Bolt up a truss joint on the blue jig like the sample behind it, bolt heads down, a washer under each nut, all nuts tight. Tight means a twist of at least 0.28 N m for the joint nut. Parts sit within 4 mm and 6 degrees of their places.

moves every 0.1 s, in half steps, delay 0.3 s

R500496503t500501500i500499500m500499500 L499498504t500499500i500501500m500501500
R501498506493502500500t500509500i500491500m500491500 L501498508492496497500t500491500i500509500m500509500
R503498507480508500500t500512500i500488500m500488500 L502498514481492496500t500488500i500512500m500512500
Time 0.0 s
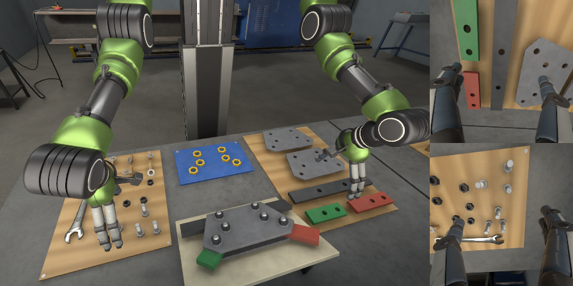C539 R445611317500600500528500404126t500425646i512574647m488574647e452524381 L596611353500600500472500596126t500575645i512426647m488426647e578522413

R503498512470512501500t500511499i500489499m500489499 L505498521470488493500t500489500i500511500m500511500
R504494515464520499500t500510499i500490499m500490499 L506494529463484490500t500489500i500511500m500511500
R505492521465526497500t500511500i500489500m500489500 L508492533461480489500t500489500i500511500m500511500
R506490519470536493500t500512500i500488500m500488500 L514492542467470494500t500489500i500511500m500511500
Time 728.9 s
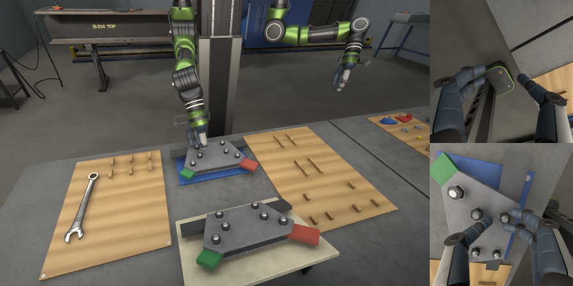C539 R489619392499600502448497585023t500476646i512523647m488510640e469545490 L649592477500600501469501405055t500537646i512465646m488464646e575545524

R498474499500488500500m500513503
R502464487498476499500m500488498
R507476483500464500500m500482497
R508486479500454500500m500486497
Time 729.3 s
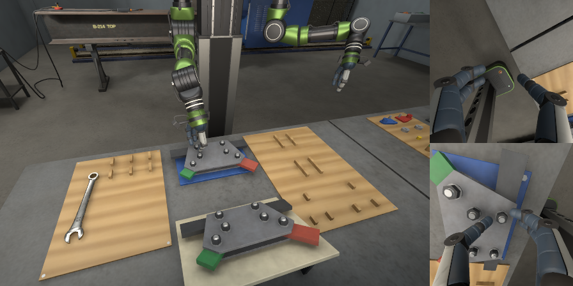C539 R489619393498600503446496584038t500476646i512522647m488541650e469546491 L649592477500600501469501405055t500537646i512465646m488464646e575546524

R506494477500450500500m500493498
R506496475500448500500
R506500477501448498500
R508498476500448497500
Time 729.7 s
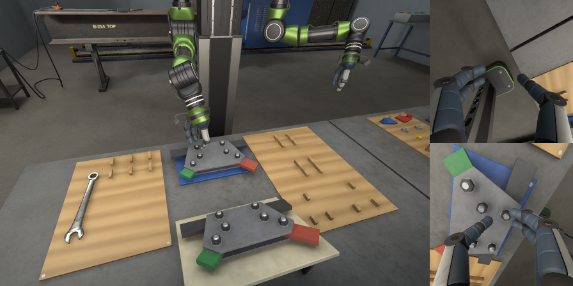C539 R490615391497600503431496572030t500476646i512522647m488524647e469545488 L649592477500600501469501405055t500537646i512465646m488464646e574545524

R508500476500450497500
R508500476500450500500
R509500474500450500500
R508508479500456500500
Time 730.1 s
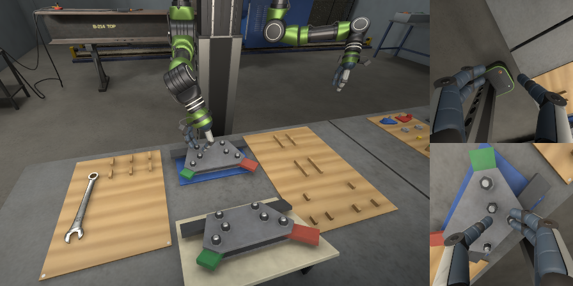C539 R491615386497600502412497547029t500476646i512522647m488523647e470544478 L649592477500600501469501405055t500537646i512465646m488464646e574545524

R506518485500466500500
R503528492
R500532497500490500500
R500524500
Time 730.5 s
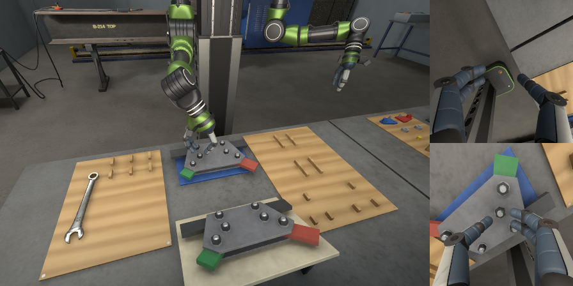C539 R493616382497600501403496524029t500476646i512522647m488523647e470543471 L649592477500600501469501405055t500537646i512465646m488464646e574545524

R499514502
hold
hold
hold
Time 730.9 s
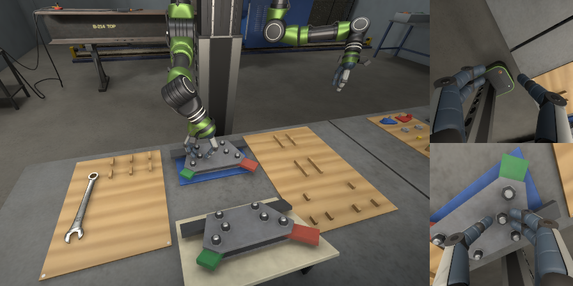C539 R493620382496600501402496520029t500476645i512522647m488523647e471542468 L649592477500600501469501405055t500537646i512465646m488464646e574545524

hold
hold
hold
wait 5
R496502502500498500500t500504500i500495500m500495500
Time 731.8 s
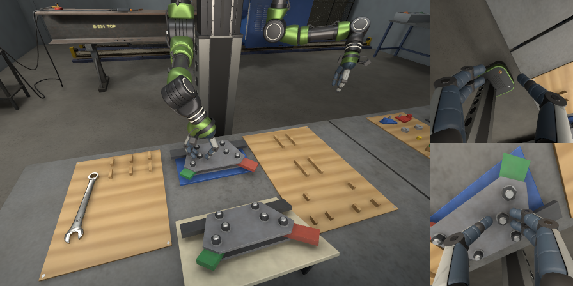C539 R493620382497600501402497520029t500476645i512522647m488523647e471542468 L649592477500600501469501405055t500537646i512465646m488464646e574545524

R495504504
R495504504500504500500t500504500i500494500m500495500
R496504502500516500500t500504500i500494500m500495500
R496504502500556500500t500504501i500496500m500495500
R497504500500594500500t500504501
R496506502500622500500t500502499i500496499m500497499
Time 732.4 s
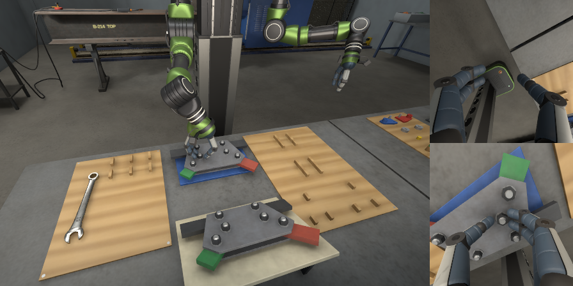C539 R493620382497600501402497520021t500480645i512518647m488518647e470542468 L649592477500600501469501405055t500537646i512465646m488464646e574545524

R497506500499630502500t500512495i500489496m500489496
R498506499497604500500t500520490i500483492m500484493
R500504497496564499500t500520491i500485493m500485494
Rt500515493i500488495m500488495
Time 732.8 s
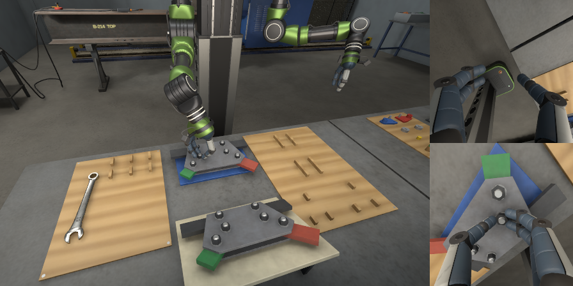C539 R492620382498600503417496556013t500483645i512514647m488514647e470543474 L649592477500600501469501405055t500537646i512465646m488464646e574545524

Rt500504499i500494498m500495498
Rt500499502i500500501m500500501
Rt500498502i500499501m500501501
Rt500498502i500502501m500502501
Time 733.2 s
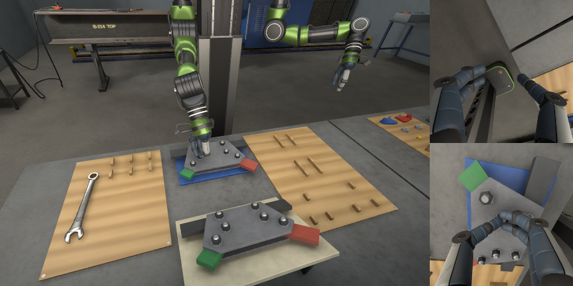C539 R492620381499600502450498587000t500493641i512506643m488506643e471544479 L649592477500600501469501405055t500537646i512465646m488464646e575545524

Rt500497502i500503501m500502501
Rt500497502i500504501m500502501
Rt500497502m500502501
Ri500498501m500499501
